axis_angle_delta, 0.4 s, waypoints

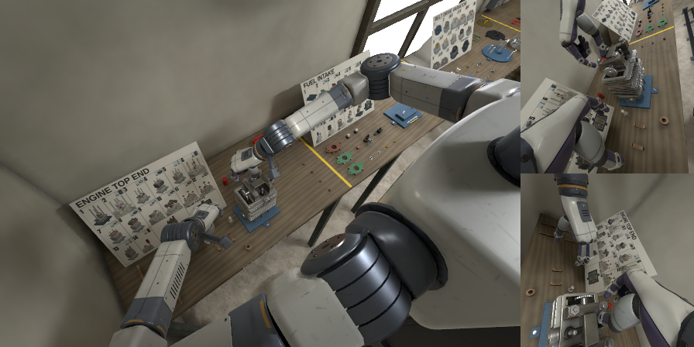R 477 134 228, 0 -1 -100, 56 83 -1, 13, tips 16 28 124, 16 66 125, 7 44 74, -10 40 66, -21 39 60. L 417 296 169, 0 0 -100, -67 74 0, 81, tips 15 2 124, 24 -95 125, 6 -95 125, -10 -40 66, -22 -39 59. Base. Camera 88 344 950, 44 -31 -84, -58 -82 0

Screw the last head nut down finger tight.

right position: 0.3 -0.1 -0.1; rotation: 0.00 0.00 1.00 32.5; gripper: 1.3; thumb: 0.0 -0.1 0.0; index: 0.0 0.1 0.0; middle: 0.0 0.0 0.0; ring: 0.0 0.0 -0.1; little: 0.1 0.0 0.0
left position: 0.0 0.0 0.0; rotation: -0.52 -0.08 -0.85 0.9; gripper: 8.2; thumb: 0.0 0.0 0.0; middle: 0.0 0.0 0.0; ring: 0.0 0.0 -0.1; little: 0.0 0.0 -0.1
base: 0.0 0.0 0.0
